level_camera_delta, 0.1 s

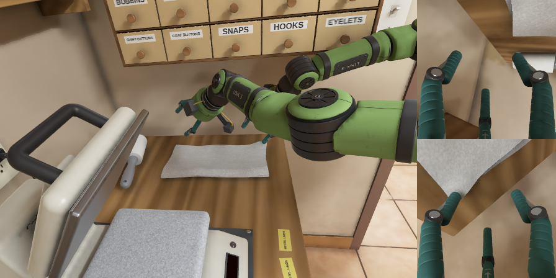R 106 430 657, -41 86 31, -90 -42 -2, 76. L -105 389 680, -56 66 50, -14 52 -84, 76. Camera 1363, -6 56 82, 99 11 0

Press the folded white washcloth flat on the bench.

R498508502499500500500
